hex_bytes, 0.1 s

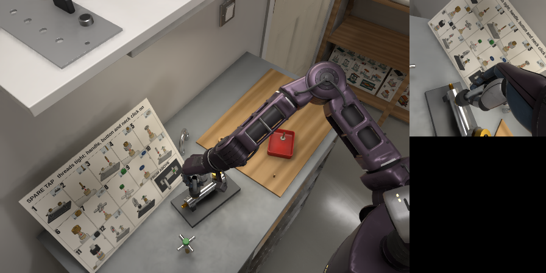R -39 827 467, 0 100 0, -96 0 28, 9, tips 13 27 104, 21 48 106, 5 48 105, -8 34 49, -18 34 44. Base. Camera 965, -1 79 61, 100 1 0

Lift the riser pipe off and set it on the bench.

7FD8037C7800800800FFF800800800800800800800800800800800800800800800800800800
